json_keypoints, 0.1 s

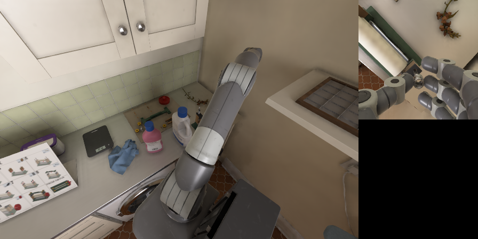R 260 -694 248, 26 3 -97, 43 -90 9, 13, tips 0 -18 176, 30 13 178, 0 18 179, -30 11 178. Base. Head -49 49. Camera -9 98 861, 43 -49 -76, -75 -66 0
{"arm": {"points": [229.4, -697.8, 364.0, 253.1, -679.7, 246.6, 267.2, -709.0, 249.5], "thumb": [0.0, -18.4, 176.3], "index": [30.3, 12.9, 177.7], "middle": [0.0, 17.6, 178.7], "ring": [-30.3, 11.3, 178.1]}, "base": [0.0, 0.0, 0.000], "head": [-0.849, 0.860]}

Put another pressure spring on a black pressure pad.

{"arm": {"points": [229.0, -697.5, 360.6, 255.4, -685.1, 243.8, 264.0, -703.0, 245.5], "thumb": [0.0, -16.5, 176.0], "index": [30.3, 12.3, 177.7], "middle": [0.0, 14.4, 177.8], "ring": [-30.3, 11.0, 178.3]}, "head": [-0.847, 0.861]}
